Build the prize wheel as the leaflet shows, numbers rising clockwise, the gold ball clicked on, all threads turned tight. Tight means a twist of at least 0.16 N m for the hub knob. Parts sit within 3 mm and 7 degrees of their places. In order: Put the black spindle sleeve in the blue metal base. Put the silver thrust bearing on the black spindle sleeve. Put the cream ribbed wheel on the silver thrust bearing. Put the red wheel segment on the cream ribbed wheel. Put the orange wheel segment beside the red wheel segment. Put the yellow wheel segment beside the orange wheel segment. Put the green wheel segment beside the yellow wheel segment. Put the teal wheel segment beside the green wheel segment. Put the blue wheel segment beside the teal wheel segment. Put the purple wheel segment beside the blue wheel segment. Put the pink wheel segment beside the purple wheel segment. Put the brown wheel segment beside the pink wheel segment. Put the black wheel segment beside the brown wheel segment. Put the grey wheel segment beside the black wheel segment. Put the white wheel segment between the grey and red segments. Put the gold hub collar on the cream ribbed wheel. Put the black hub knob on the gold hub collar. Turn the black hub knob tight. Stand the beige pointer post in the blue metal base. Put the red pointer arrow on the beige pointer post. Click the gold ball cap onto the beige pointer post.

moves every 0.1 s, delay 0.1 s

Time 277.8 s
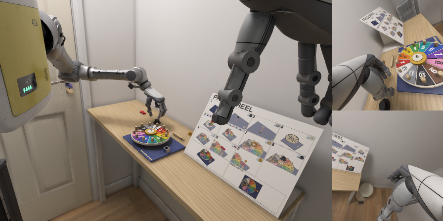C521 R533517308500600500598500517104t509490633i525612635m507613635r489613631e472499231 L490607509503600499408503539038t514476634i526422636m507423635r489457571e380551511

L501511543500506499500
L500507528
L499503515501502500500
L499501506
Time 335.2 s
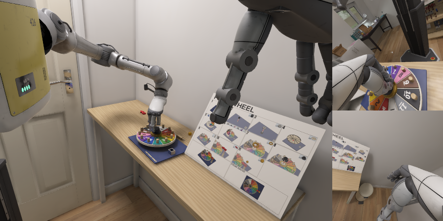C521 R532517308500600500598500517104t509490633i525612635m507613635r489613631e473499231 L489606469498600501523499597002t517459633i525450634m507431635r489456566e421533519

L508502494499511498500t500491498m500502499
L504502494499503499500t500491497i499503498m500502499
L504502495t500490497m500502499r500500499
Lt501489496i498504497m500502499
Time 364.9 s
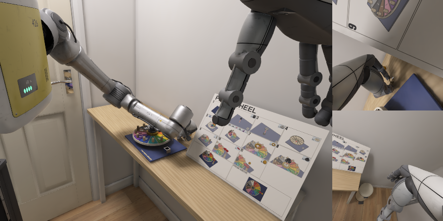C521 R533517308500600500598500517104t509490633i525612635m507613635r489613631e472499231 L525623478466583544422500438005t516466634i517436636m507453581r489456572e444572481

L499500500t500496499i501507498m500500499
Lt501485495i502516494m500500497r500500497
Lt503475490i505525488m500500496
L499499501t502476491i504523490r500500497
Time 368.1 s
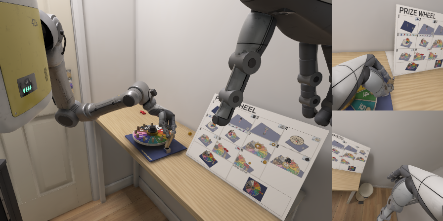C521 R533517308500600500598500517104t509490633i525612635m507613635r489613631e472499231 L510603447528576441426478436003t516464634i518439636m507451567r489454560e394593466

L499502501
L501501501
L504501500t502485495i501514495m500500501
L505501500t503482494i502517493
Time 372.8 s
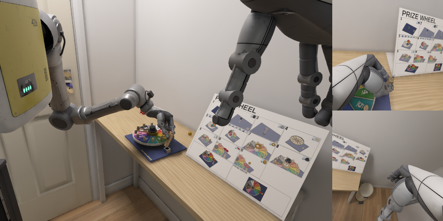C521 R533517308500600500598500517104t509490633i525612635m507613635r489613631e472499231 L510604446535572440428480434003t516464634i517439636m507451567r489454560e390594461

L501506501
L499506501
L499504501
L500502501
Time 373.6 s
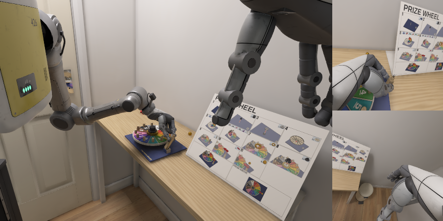C521 R532517308500600500598500517104t509490633i525612635m507613635r489613631e472499231 L511607446534572439428478434003t516464634i518439636m507451568r489454560e391594461

L498501501499500494500t504476491i504524489
L493501501498500487500t503480493i501522491
L489502502498500483500t504477491i497525488
L488503502498500482500t505474489i500527486
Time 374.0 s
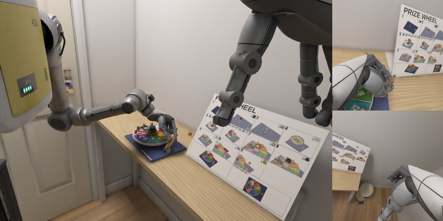C521 R533517308500600500598500517104t509490633i525612635m507613635r489613631e472499231 L511607446542566437426484434002t516464634i524440636m507451568r489454560e384595457

L489505503499500483500t505473489
L490507503499499486500i503526487
L491508502499499491500i504525488
L494507502
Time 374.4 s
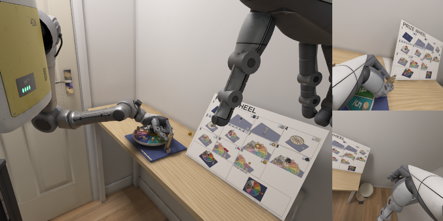C521 R532517308500600500598500517104t509490633i525612635m507613635r489613631e472499231 L508607446554555436425497434002t516464634i518440635m507451568r489454560e375594453

hold
L498502501
hold
hold
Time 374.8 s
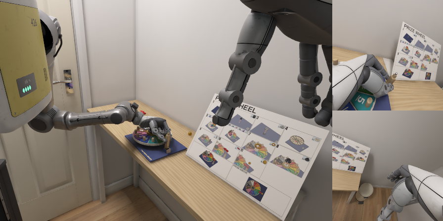C521 R533517308500600500598500517104t509490633i525612635m507613635r489613631e473499231 L507608447556553436425499434002t516464634i517440635m507451568r489454560e372593452

hold
L499498501
L499495501500500501500
L502495500499500505500
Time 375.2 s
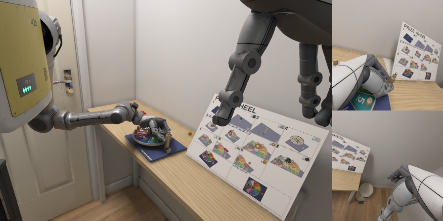C521 R533517308500600500598500517104t509490633i525612635m507613635r489613631e472499231 L507608447556553436425499434002t516464634i517440635m507451568r489454560e372593452

L504496500498500510500t505480493i503518493m500500499
L506498500498500513500t504484495i502514495
L506499499499500514500t504487496i502512496
L505499499499500513500t505484495i503515494
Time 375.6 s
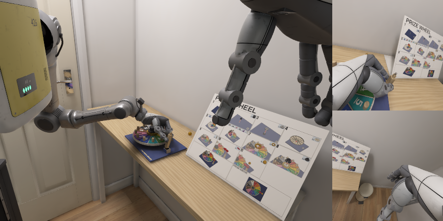C521 R533517308500600500598500517104t509490633i525612635m507613635r489613631e472499231 L509608446546561435426485434003t516464634i517439636m507451567r489454560e380594456

L504498500499500511500t505481493i503518492
L502498500499500507500t505478492i504521491
Lt504486495i502513495
L499500500t504488497i501511496
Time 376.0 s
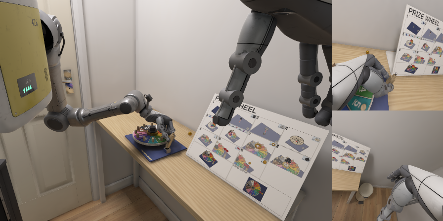C521 R533517308500600500598500517104t509490633i525612635m507613635r489613631e472499231 L510607446539565435429477434002t516463633i521439636m507451567r489454560e386595458

Lt504489497i497512495
Lt504489497
Lt505488496i502511496
Lt505488496
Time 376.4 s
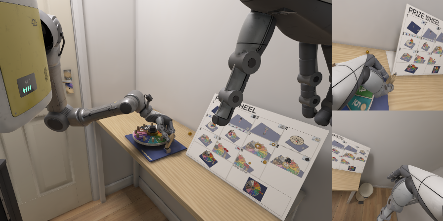C521 R533517308500600500598500517104t509490633i525612635m507613635r489613631e472499231 L510607446539565435429477434003t516464634i517439635m507451567r489454560e386595458

Lt505488496i502511496
Lt504489497i501512496
Lt504489497
Lt505489497
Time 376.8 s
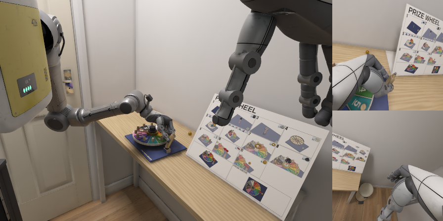C521 R533517308500600500598500517104t509490633i525612635m507613635r489613631e472499231 L510607446539565435428477434003t516464633i517439636m507451567r489454560e386595458

L499500500502497500500t505488497
L498501500504495501500t505488497
L498502499t504487496i502513495m500500501
L499502499t504489497i502512496
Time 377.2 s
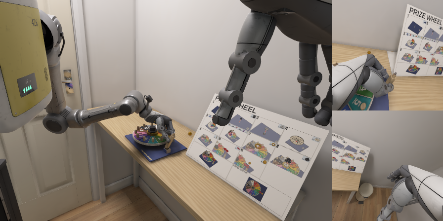C521 R533517308500600500598500517104t509490633i525612635m507613635r489613631e472499231 L510608446542567439432479430003t516464634i517439636m507451567r489454560e386596454

L500502501t504489496
L501501501t504489496
L501500501t504489497
L501499500t504489497
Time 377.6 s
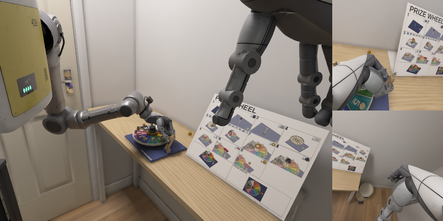C521 R533517308500600500598500517104t509490633i525612635m507613635r489613631e472499231 L510609446542567439432479430003t516464633i517438636m507451568r489454560e387596454

Lt504489497
Lt504488497
Lt504488497
Lt504488497
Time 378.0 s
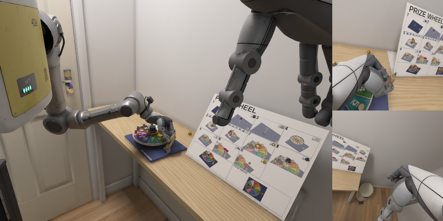C521 R533517308500600500598500517104t509490633i525612635m507613635r489613631e472499231 L511609446542567439432479430003t516464634i517439636m507451568r489454560e387596454

L499500501500499499500t504489497
L497500500501500495500t504489497e492500498
L495500499503500491500t504489496
L493500499503501489500t504487496i502514495
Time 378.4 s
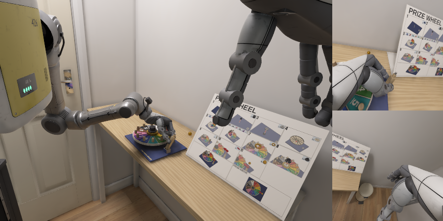C521 R533517308500600500598500517104t509490633i525612635m507613635r489613631e472499231 L511609446544566440431482430003t516464634i517438636m507451568r489454560e386596454

L493500499503501488500t504487496
L493501499503501488500t504487496
L494502499503500490500t504487496
L496501500502500493500t504487496
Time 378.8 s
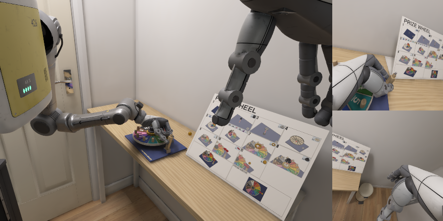C521 R532517308500600500598500517104t509490633i525612635m507613635r489613631e472499231 L508609445554560442428497430002t516463634i517438636m507451568r489454560e377595450

L497501500501500496500t504485495i503516494
L498501500500500498500t504482493i503519492
hold
Lt505480493i504521492
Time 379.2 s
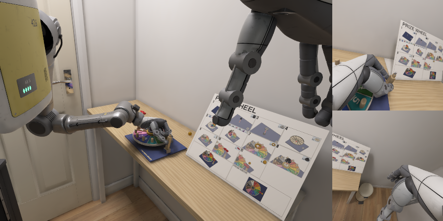C521 R533517308500600500598500517104t509490633i525612635m507613635r489613631e473499231 L508609445557559442428502430002t516463633i517439635m507451568r489454560e374595447

Lt505477491i505523490
Lt505475490i505526488
Lt505473489i505527487
hold
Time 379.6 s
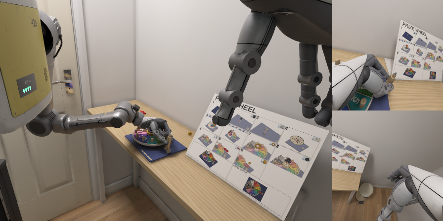C521 R533517308500600500598500517104t509490633i525612635m507613635r489613631e473499231 L508609445557559443428502430002t516463633i517439636m507451568r489454560e374595447

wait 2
L498500501
L497500502501500501500
L497500503504500503500
L497500502506500505500
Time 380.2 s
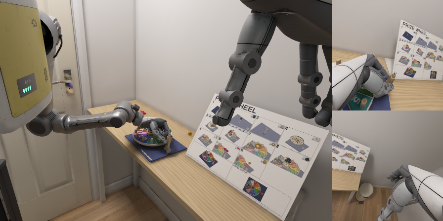C521 R533517308500600500598500517104t509490633i525612635m507613635r489613631e472499231 L507610445556561444428502431002t516463633i517439636m507451568r489454560e374595448

L497500502507500506500t504481493i504520492m500500499
L498501501508500506500t504485495i503516494
L499501501509500507500t503488497i501513496
L500501500509500507500t504488497i499513495
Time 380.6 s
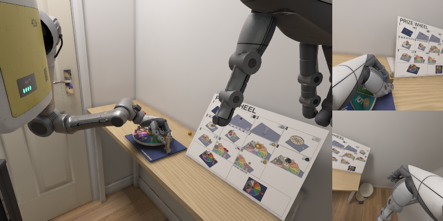C521 R533517308500600500598500517104t509490633i525612635m507613635r489613631e472499231 L507611446551570451428504431002t516463633i519439636m507451567r489454560e376596447

L500502500508500506500t504488497
L500503499506500505500t504488496m500500501
L500502500504500504500t504487496i502512496
L499501501503500502500t504487496
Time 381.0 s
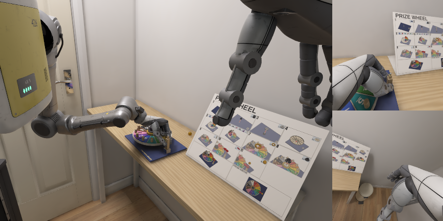C521 R533517308500600500598500517104t509490633i525612635m507613635r489613631e472499231 L507612446545580459428506431003t516464634i517439636m507451568r489454560e380597447

Lt504487496
Lt504487496
Lt504488496
Lt504488496
Lt504488496
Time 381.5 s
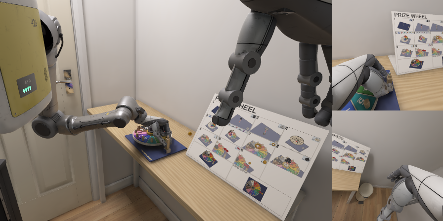C521 R533517308500600500598500517104t509490633i525612635m507613635r489613631e472499231 L507612446544580460428506431002t516464634i517439636m507451568r489454560e380597447

Lt504488496
Lt504488496
Lt504488496
Lt504488496i502513495
Lt504488497
hold
L499500500t503491498i502509497
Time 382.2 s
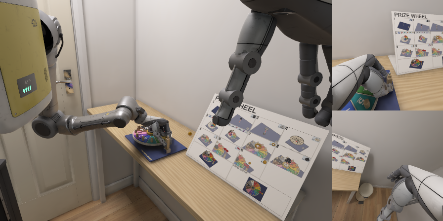C521 R533517308500600500598500517104t509490633i525612635m507613635r489613631e473499231 L507612446544580460428506431003t516464634i517439636m507451568r489454560e380597447

Lt501497499i500503499
Lt500500499i500499500
L499500501t500501500
Lt500501500
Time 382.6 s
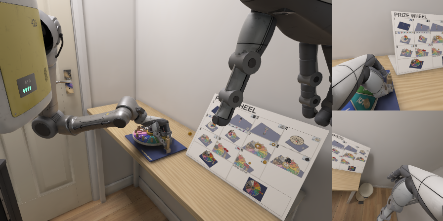C521 R533517308500600500598500517104t509490633i525612635m507613635r489613631e473499231 L507612446544580460428506431005t516465633i517437636m507451568r489454560e380597446

L498495502t500501500i500499500
L495489504t499503500i499497500
L493481506t499507500i499491499m500501503r500501503
L491476507t499508500i499490499m500501504r500501506e499496515
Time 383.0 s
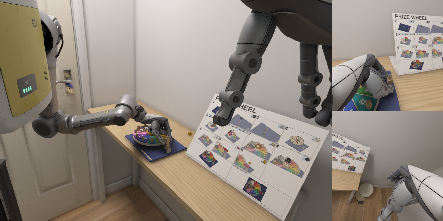C521 R533517308500600500598500517104t509490633i525612635m507613635r489613631e472499231 L506610447544580461428506431008t516468634i517436636m507451568r489454560e380596447

L491474507t499505500m500501508r500501507
L492478506t500501500m499500505r500501506
L495486503m499499504r500501505
Lt500498500m500500502r500501504
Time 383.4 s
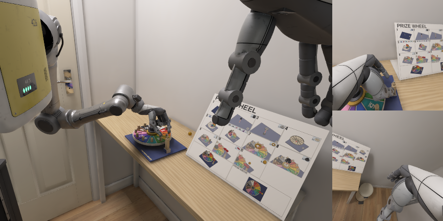C521 R532517308500600500598500517104t509490633i525612635m507613635r489613631e472499231 L503600450545580460428506431018t515473634i516426635m507452575r489455568e380595453

L499499501m500500502r500501502
Lm500500502
Lm500500502
Lm500500502
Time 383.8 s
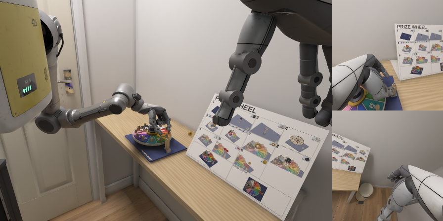C521 R533517308500600500598500517104t509490633i525612635m507613635r489613631e472499231 L503600450544580460428506431017t515472634i516426635m507453578r489456571e380595453

Lm500500502
hold
hold
Lm500500501
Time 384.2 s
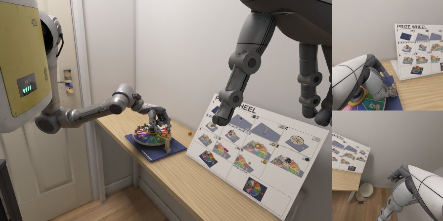C521 R533517308500600500598500517104t509490633i525612635m507613635r489613631e472499231 L503600450544580460428506431016t515472634i516426635m507453579r489456571e380595453

hold
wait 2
Lt500502501i500497501
Lt498512503i499487503
Lt496525502i500473502
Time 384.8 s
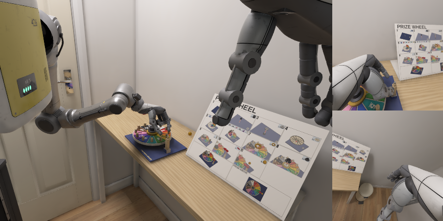C521 R533517308500600500598500517104t509490633i525612635m507613635r489613631e472499231 L503600450544580460428506431017t515472634i516425635m507453580r489456571e380595453

Lt495532499i500469499
Lt496526496i501477496
Lt498515497
hold
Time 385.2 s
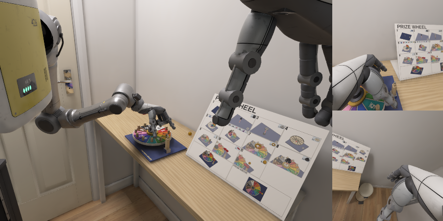C521 R533517308500600500598500517104t509490633i525612635m507613635r489613631e472499231 L503600450544580460428506431066t509505635i516393636m507453580r489456571e380595453

hold
L496494508500501500500i500498499
L492489518501501501500t501497501i500501500
L486489535502501503500t501493501i500504500
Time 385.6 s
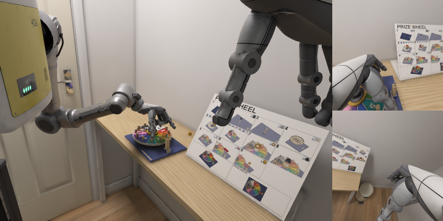C521 R533517308500600500598500517104t509490633i525612635m507613635r489613631e472499231 L503599451544580460427506432071t509510633i517393636m507453580r489456571e380595454

L480492550504501505500t502490501i500505499
L477495558505502506500t502489500i500503498
L476497560506502507500t502491500i500502498
L477498560507502508500t502491497i500504499e481467546
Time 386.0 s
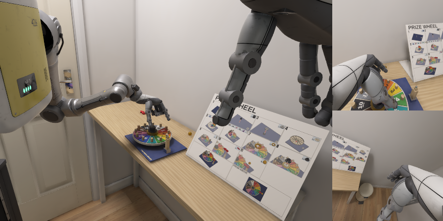C521 R533517308500600500598500517104t509490633i525612635m507613635r489613631e472499231 L496596469538585464425505434056t510499634i517401636m507453580r489457571e375587470

L477499560507502508500t502491494i499507496e482465543
L477498560508502508500t502490491i499510493e484464539
L477499560508502509500t503491490i500510490
L477498560509502509500t502490494i500510492
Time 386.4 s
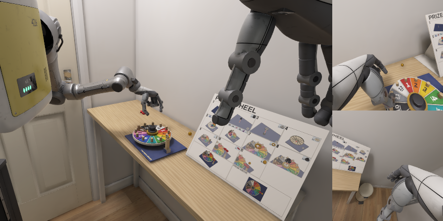C521 R533517308500600500598500517104t509490633i525612635m507613635r489613631e472499231 L488596495528592472423504437039t513487629i516410632m507453580r489457571e368573489

L476499559509502509500t502491497i501510495
L477499559508502508500t501496501i500501500
L477499559508502508500t499500501i500504498m500500499
L477500558508502508500t498508502i500502499m499500500
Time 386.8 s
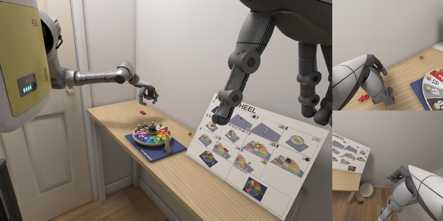C521 R532517308500600500598500517104t509490633i525612635m507613635r489613631e472499231 L479596521515597483420502440023t515476623i517421624m507453580r489457571e364558501

L477504557508502507500t500503499i501505500
L479517552508502506500t500499498m500500501
L483531543507501506500t501496498i500502500
L489539527506501505500t501496499
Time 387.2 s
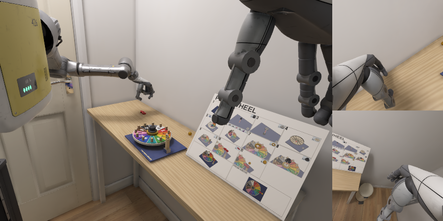C521 R532517308500600500598500517104t509490633i525612635m507613635r489613631e472499231 L471599546505600493418501443026t515480623i517424624m506453580r489457571e363548507

L494538513504501503500t501495500
L498528503503500502500t500498500i500503499
L499516499t501491498i502510497m500500497r500500498
L499507498501500500500t500498500i500499500m500500499r500500501
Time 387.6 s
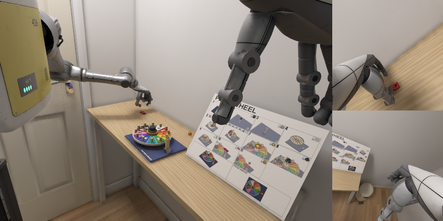C521 R533517308500600500598500517104t509490633i525612635m507613635r489613631e472499231 L468614554500600499417499444019t515475622i518426623m507453580r489457571e367554505

Lr500500501
Li499494502m500500502
Lm500500501
hold
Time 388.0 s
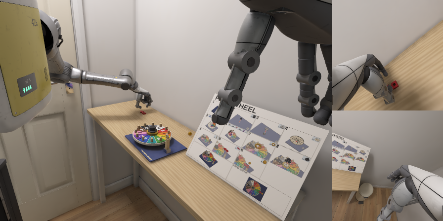C521 R532517308500600500598500517104t509490633i525612635m507613635r489613631e472499231 L468616554500600499417500444018t516473622i517425624m507453580r489457571e367554505

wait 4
L500498498
hold
hold
hold
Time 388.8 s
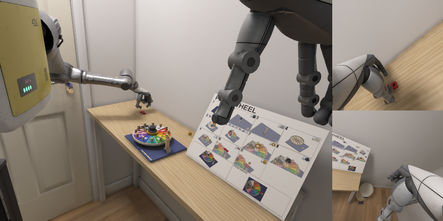C521 R532517308500600500598500517104t509490633i525612635m507613635r489613631e472499231 L469615554500600500417500444018t516473622i517425624m507453580r489457571e367554505

L499507499
L499515498501499500500
L499521498
L499522499t500498500i500502500
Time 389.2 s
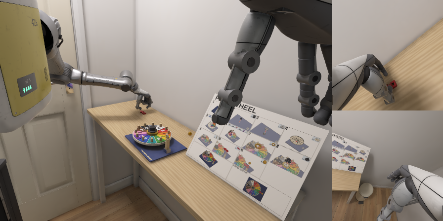C521 R532517308500600500598500517104t509490633i525612635m507613635r489613631e472499231 L469618554500600500418500443018t516473622i517425624m507453580r489457571e367556504

L499517499t501495500i501505500
L499510499
L499504500t501495500i501505500
Lt501496500i500505500
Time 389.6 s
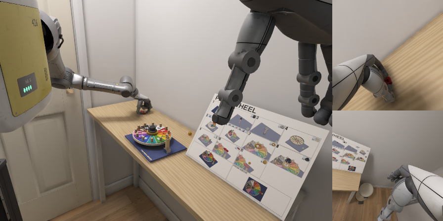C521 R533517308500600500598500517104t509490633i525612635m507613635r489613631e472499231 L469626554500600500418500443013t516469622i518428624m507453580r489457571e369560502

Lt501496500
Lt501496500i500504500
Lt500499500i500501500
Lt500497499i500504499m500500499r500500499
